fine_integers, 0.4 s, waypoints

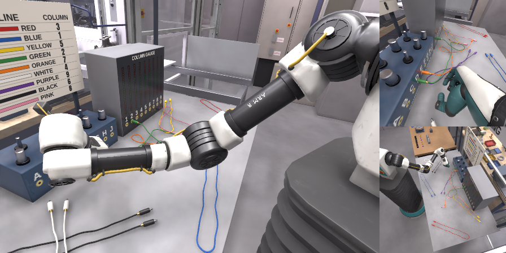R 421 -566 99, 27 -37 -89, -91 -41 -11, 11, tips 18 29 106, 17 66 108, 6 43 74, -10 40 66, -22 39 59. Base. Camera 470 -3 515, -53 -70 -48, -82 57 8
42147,-56614,9913,24155,-16090,6635,1074,1780,2865,10645,1738,6554,10787,647,4323,7440,-991,4033,6605,-2166,3942,5940,0,0,0

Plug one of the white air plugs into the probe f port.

42268,-56576,9891,24150,-16085,6630,1106,1775,2858,10645,1780,6616,10752,645,4332,7461,-993,4039,6621,-2147,3941,5943,8277,5204,-1210
